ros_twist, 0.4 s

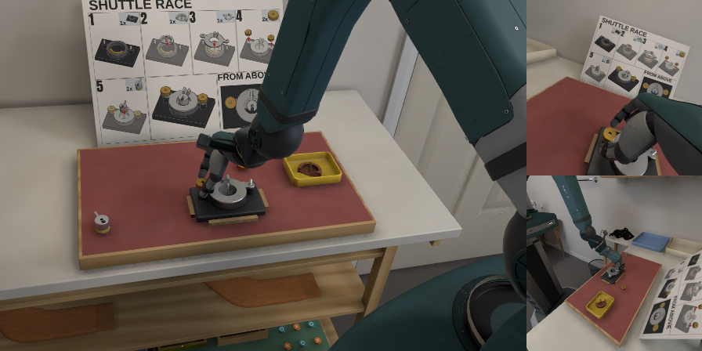R 613 40 78, 18 35 -92, 89 -45 0, 21, tips 15 22 124, 16 72 126, 6 44 69. Base. Camera -46 398 689, 63 -47 -62, -53 -84 9

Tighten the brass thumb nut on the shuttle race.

twist: {linear: {x: 0.002, y: 0.001, z: 0.001}, angular: {x: -0.12, y: 0.06, z: 0.13}}
gripper: {position: 0.022}
thumb: {thumb_x: 0.000, thumb_y: 0.000, thumb_z: 0.000}
index: {index_x: 0.000, index_y: 0.000, index_z: 0.000}
middle: {middle_x: 0.000, middle_y: 0.001, middle_z: 0.010}
cmd_vel: {linear: {x: 0.000, y: 0.000}, angular: {z: 0.000}}
